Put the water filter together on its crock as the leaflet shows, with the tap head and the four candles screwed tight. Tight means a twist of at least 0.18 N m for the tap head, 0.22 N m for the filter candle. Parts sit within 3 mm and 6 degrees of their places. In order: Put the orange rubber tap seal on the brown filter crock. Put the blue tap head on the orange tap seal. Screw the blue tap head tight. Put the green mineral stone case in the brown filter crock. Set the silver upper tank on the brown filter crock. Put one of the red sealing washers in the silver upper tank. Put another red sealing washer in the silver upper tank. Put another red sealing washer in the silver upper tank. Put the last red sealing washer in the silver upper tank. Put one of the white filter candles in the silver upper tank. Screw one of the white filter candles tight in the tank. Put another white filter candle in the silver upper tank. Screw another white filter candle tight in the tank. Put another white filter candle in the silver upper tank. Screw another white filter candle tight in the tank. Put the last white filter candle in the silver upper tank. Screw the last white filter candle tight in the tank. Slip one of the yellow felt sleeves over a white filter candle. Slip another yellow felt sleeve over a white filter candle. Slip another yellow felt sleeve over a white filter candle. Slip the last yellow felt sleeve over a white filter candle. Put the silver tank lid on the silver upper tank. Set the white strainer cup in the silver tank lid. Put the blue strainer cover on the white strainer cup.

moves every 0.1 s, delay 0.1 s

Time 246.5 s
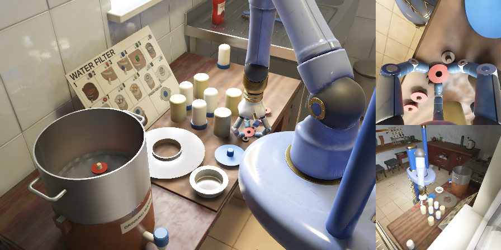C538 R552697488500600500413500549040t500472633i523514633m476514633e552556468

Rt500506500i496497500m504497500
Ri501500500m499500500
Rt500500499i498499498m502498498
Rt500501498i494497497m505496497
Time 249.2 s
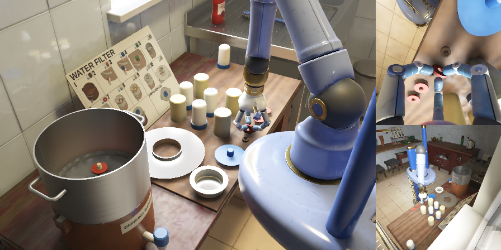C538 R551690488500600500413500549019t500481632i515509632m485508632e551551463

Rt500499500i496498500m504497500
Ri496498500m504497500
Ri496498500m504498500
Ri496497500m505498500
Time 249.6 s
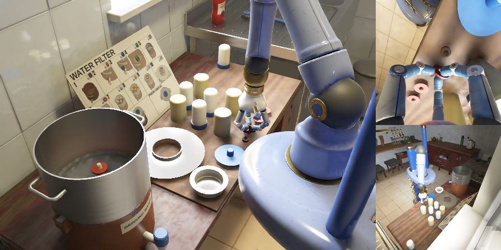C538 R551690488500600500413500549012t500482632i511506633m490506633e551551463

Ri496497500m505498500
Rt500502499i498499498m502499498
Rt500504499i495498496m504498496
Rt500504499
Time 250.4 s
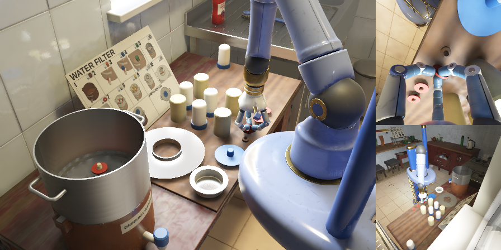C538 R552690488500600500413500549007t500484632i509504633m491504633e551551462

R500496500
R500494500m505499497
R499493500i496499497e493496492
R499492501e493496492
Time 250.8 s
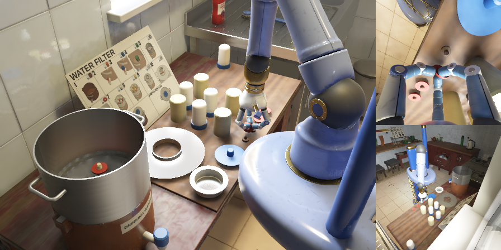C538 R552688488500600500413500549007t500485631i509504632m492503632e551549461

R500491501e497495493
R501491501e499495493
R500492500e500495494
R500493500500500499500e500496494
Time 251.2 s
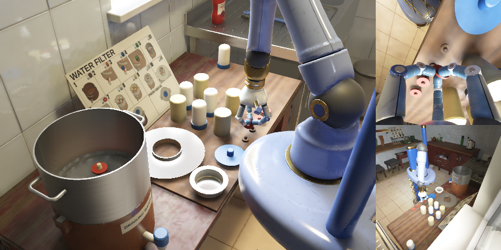C538 R552685488500600500413500549007t500485631i509504632m492503632e549547458

R501494500e499496495
R501495500e499497496
R500496500i495500497e500498497
R500498500e500499498
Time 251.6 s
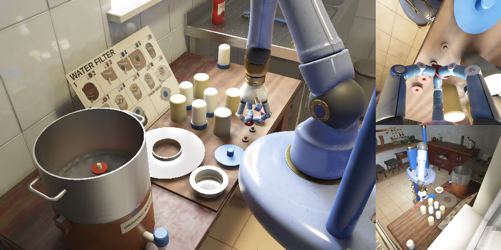C538 R552682488501600500413501549007t500485631i509504632m492503632e549545455

R500499500e500499499
Rm505500497
hold
hold
R501500502
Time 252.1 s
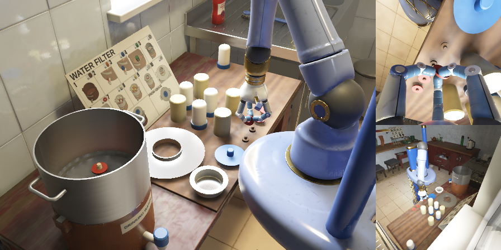C538 R552681489501600500413501549007t500485631i509504632m492504632e549545455

R502499505499500501500
R505498512498500501500
R508497518497500502500i496499497m504499497
R510497524496500502500
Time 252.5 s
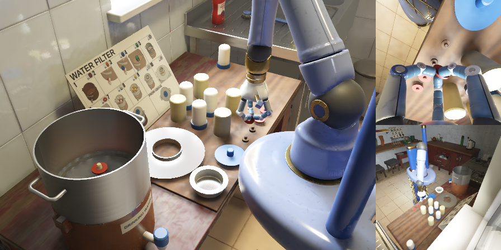C538 R553681491500600499413501549006t500485631i509504632m492504632e550546456

R511497528495500503500
R511497530495500503500
R511497529496500503500
R511497528496500503500e505515517
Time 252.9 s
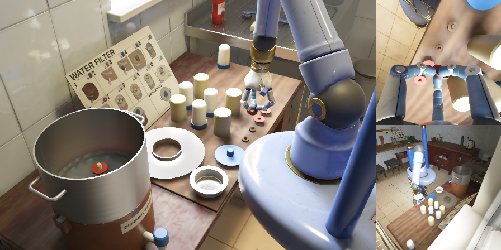C538 R557680503496600491413501549006t500485631i509504632m492503632e554550463

R510499528495500503500e505518518
R508502528495500502500
R507504528496500502500
R507505526496500503500
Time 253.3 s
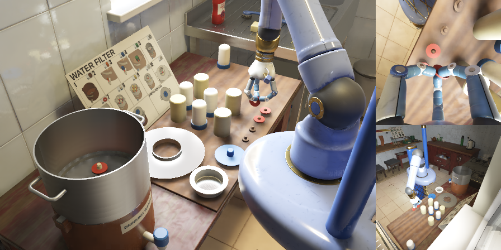C538 R561679515493598484413502549006t500485631i509504632m492503632e557558471

R507505525496500503500
R506505525496500503500
R504505525496500503500
R504505525496500503500
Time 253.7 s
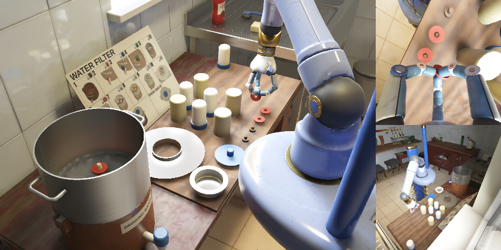C538 R564681526489597477413502549006t500486631i509504632m492503632e561569480

R505505524496501502500
R505507519497501502500
R503510512498500502500
R501510506
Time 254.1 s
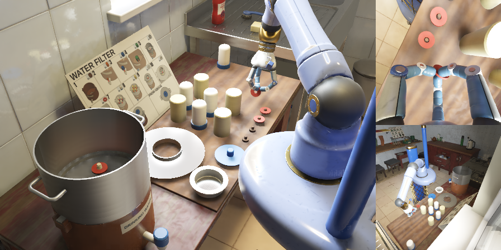C538 R566684536486594470413502549006t500486631i509504632m492503632e566582486

R500509502
R500508500
R500506500
R500505500
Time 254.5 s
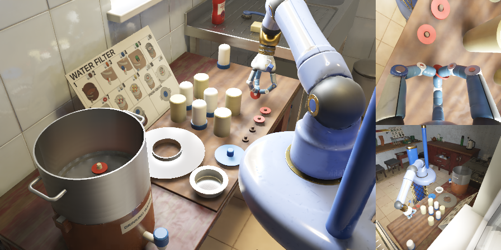C538 R566688538485594469413502549006t500486631i509504632m492503632e567587488

R500504499
hold
R500500500
hold
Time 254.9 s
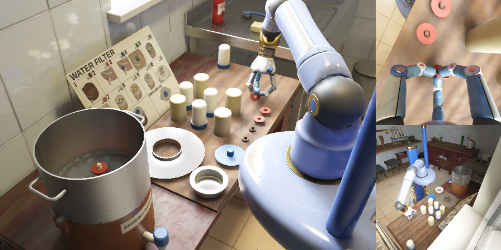C538 R566689537485594470413502549006t500486631i509504632m492503632e567588488

hold
hold
R500500500
R500501500
R500502500
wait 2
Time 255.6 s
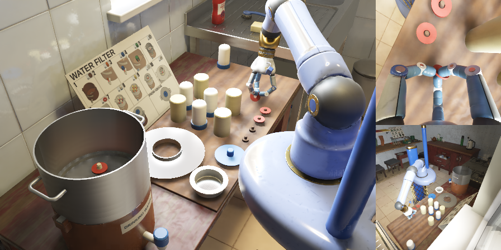C538 R566690537485594470413502549006t500486631i509504632m492503632e567588488

R500500500
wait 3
Rt500496500i501502499m499502499
Rt500488503i511508501m488508501
Rt500484502i518512501m482512501
Rt500487502i517510501m483510501
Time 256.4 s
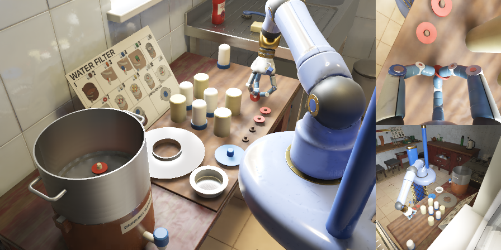C538 R566690537485594470413502549013t500481632i511506631m489506631e567588489

hold
hold
hold
Rt500500499
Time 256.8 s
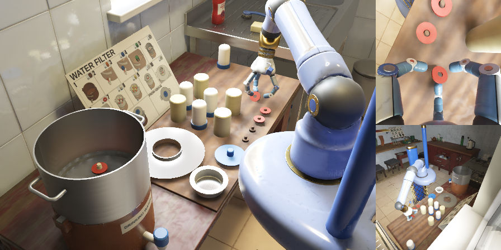C538 R566690537485594470413502549047t500468634i527516632m473515632e567588489

hold
hold
R500500501501500499500
R500500501503500498500
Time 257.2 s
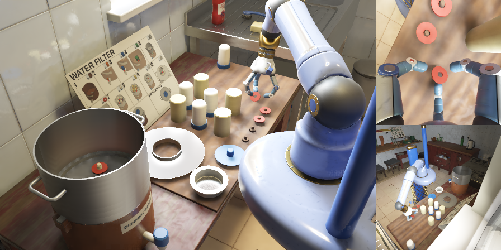C538 R566690537485594470413502549048t500468633i528516632m472516632e567588489

R500500502506500497500
R501500503509500495500
R501500503512500494500
R500500503513500493500
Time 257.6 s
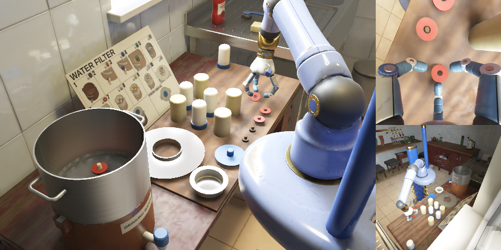C538 R566691539489597478413502549048t500468633i528516632m472516632e564584487

R500499503512500493500
R500499503511500494500
R500499502508500496500
R500500501504500497500
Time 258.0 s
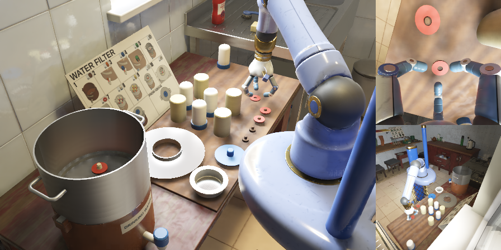C538 R566691541498600496413500549048t500468633i528516632m472516632e558575483

hold
hold
hold
R500501500
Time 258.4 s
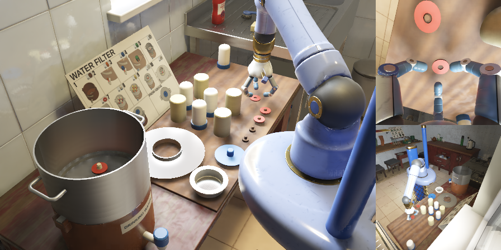C538 R567691541501600500413501549048t500468633i528516632m472516632e557574482

R499502500
R499503500
R498505500501500500500
R498506501
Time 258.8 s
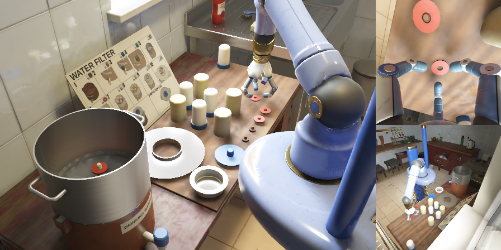C538 R566692541501600500413501549048t500468633i528516632m472516632e557575482

R497507501
R498506501
R499505500
R500504499
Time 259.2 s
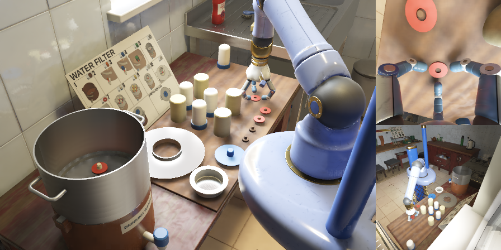C538 R565695541501600500413501549048t500468633i528516632m472516632e556577483

R500503499
R500502500
R500502500
hold
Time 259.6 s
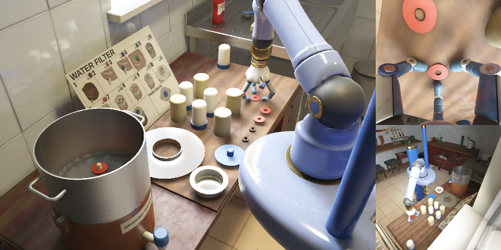C538 R565696541501600500413501549048t500468633i528516632m472516632e556578483

R500501500
hold
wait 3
R501500500
R501501500
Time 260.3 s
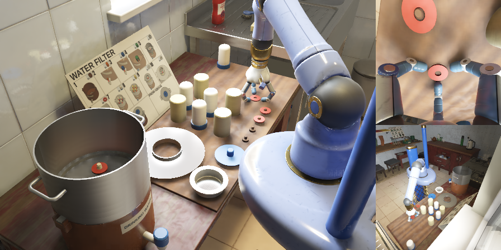C538 R565697541501600500413500549048t500468633i528516632m472516632e556578483

hold
R500502500
hold
R500503500
Ri499500501m500501501
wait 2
R500502501t500504501i495498501m504498501
hold
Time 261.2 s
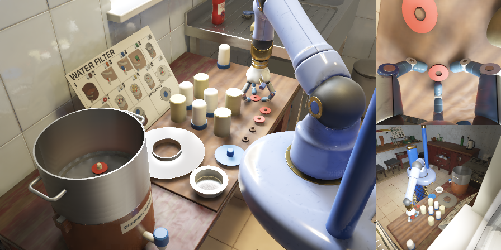C538 R565697541501600500413500549048t500468632i528516632m472516632e557578483

Ri496498500m504498500
Rt500504500i496498500m504498500
R500502500t500506500i496497500m504498500
Rt500505500m504498500
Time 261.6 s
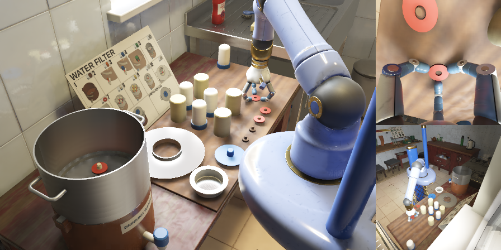C538 R565697542501600500413500549036t500474633i522513632m477513632e557579483

Rt500501500i500500501m501499500
Rt500500499i498499499m502499499
Rt500501498i496497497m504497497
R500500500i496498498e496501500
R500497499t500503499i495497498m505497498
R500494499m504498499
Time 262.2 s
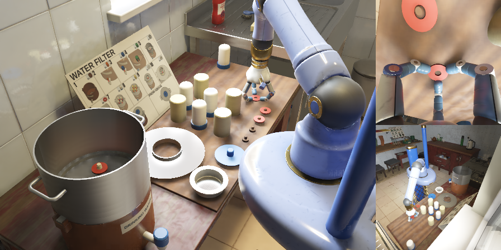C538 R565697542501600500413500549033t500475632i521512632m479512632e556579483

R500492500
R500492501
R499493500
R499493500
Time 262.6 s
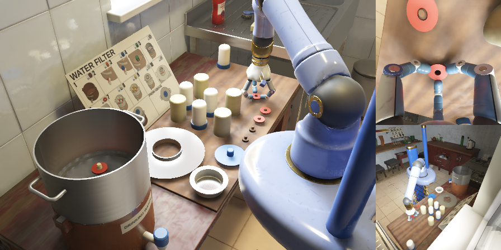C538 R565694542501600500413500549033t500475632i521512632m479512632e556577482

R500493499
R500493499
R500493500
R500495500
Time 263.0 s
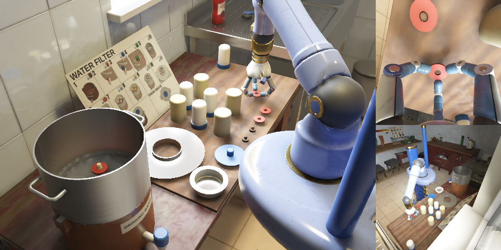C538 R565691541501600500413500549033t500475632i521512632m479512632e555575481

R500497500
hold
hold
hold
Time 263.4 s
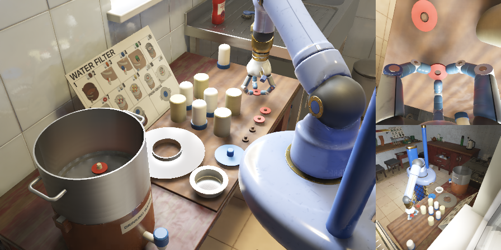C538 R565690541501600500413500549033t500475632i521512632m479512632e555574481

R500496500
R500491500
R500484499
R499477498
R499472497499501500500
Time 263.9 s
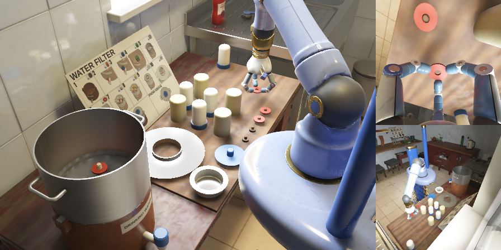C538 R565686541501600500413500549033t500475632i521512632m479512632e555571480

R499469497
R498466498500501500500
R497466496500501500500
R495466492
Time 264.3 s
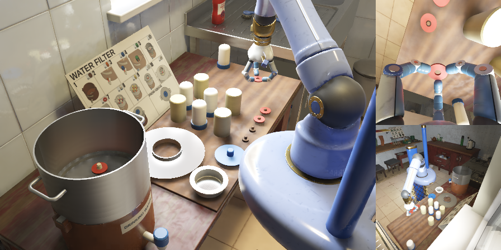C538 R565672540501600500414500550033t500475632i521512632m479512632e555563475

R493466489500501500500
R488468483499502500500e492479477
R484469478499502499500
R478473474499502499500
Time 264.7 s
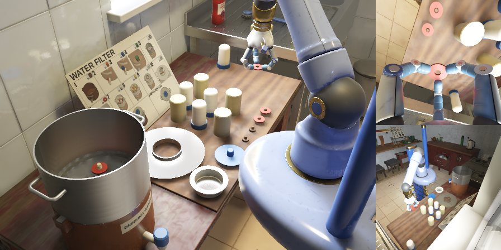C538 R561658535500600501415500552032t500475632i521512632m479512632e554553466

R475477471
R473480469500502500500
R473481467
R472480467499502499500
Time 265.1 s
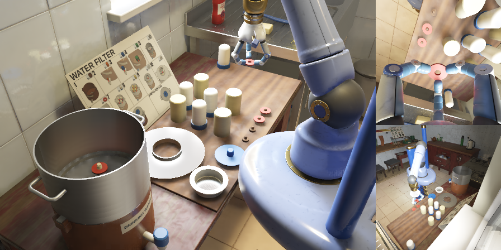C538 R551647522501600501416500554032t500475632i521512632m479512632e551542452

R472479467
R472480466499502499500
R472480465
R473480466499502500500i497497498m505498497
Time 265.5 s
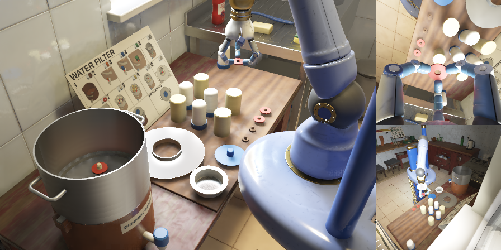C538 R539638507502600501418501557032t500475632i520512632m479512632e551535438

R474480466499502500500
R474481467
R474481468499502499500
R473480468
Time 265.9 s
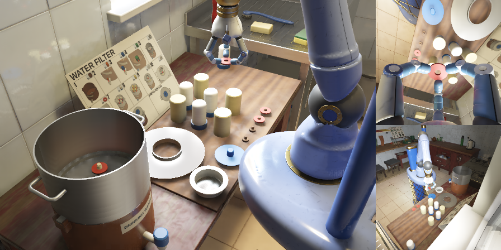C538 R528629492502600501419501559032t500475632i521511632m479512632e555529426

R473481467500502500500
R473483466500502500500
R473484466
R473485466499501500500
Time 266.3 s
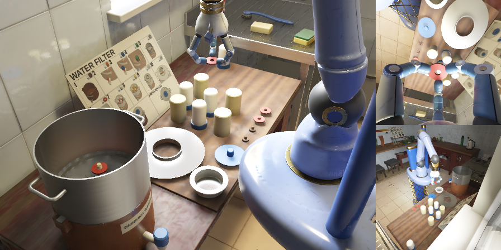C538 R516621477503600502421502561032t500475632i521511632m479512632e560527419

R472486464499502500500
R471487464499502499500
R469489465500502499500
R469492466500502500500
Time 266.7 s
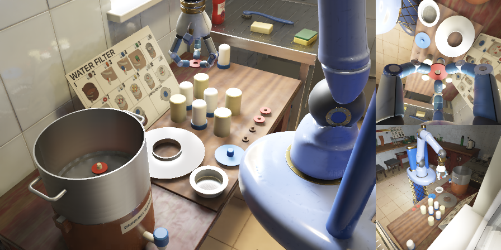C538 R504615462504600501423503563032t500475632i521511632m479512632e562526415

R471494465499502500500
R471496463499502500500i496498498m503497498
R471498462500502500500
R471498462500502500500e484504490
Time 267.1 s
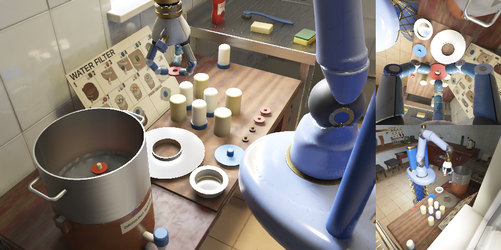C538 R490612446505600501425503566032t500475632i521511632m479512632e558526412

R471498462500502500500
R471498463500502500500
R473498465499502500500
R473499464499502500500
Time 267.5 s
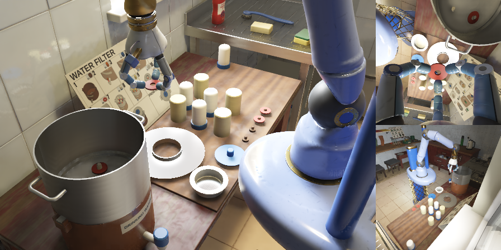C538 R478611429506600502427503568032t500475632i521511632m479511632e550529408

R472501462500502500500
R472501462500502500500
R472502462500502500500
R475507466
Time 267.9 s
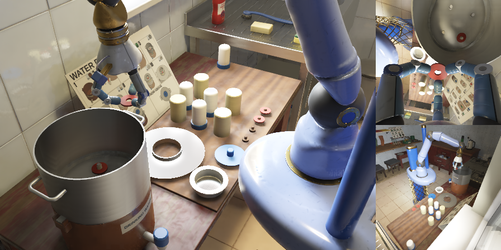C538 R466611413507600502429504571032t500475632i521511632m479511632e541533404

R481514474500501500500
R490521485
R499526496
R503529500
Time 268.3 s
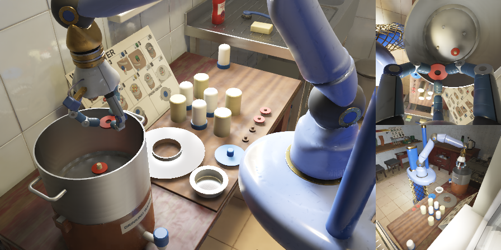C538 R458617401508600502431504572032t500475632i521511632m479511632e532538399

R503530500
R502529500
R502528500
R502527500
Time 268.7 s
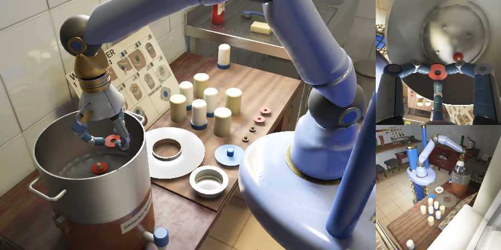C538 R459630401508600502430504572032t500475632i521511632m479511632e530539399

R501527500
R501528501
R501528501e491507495
R502523501
